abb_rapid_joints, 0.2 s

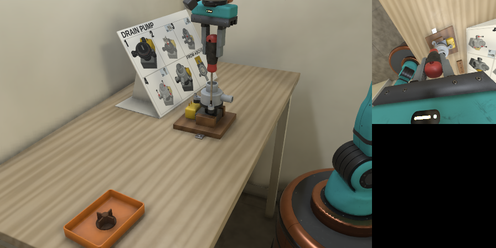R joints -14 -8 98 0 89 130, 561 122 253, 1 0 -100, 89 -45 1, 32. Camera 509 1040 526, 12 -87 -48, -99 -13 0
MoveAbsJ [-13.8,-7.8,98.0,-0.3,89.4,130.5], vmax, fine, tool0;
g_MoveTo 31.6;

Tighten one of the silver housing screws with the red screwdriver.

MoveAbsJ [-13.8,-7.8,97.4,-0.3,90.1,136.5], vmax, fine, tool0;
g_MoveTo 21.8;
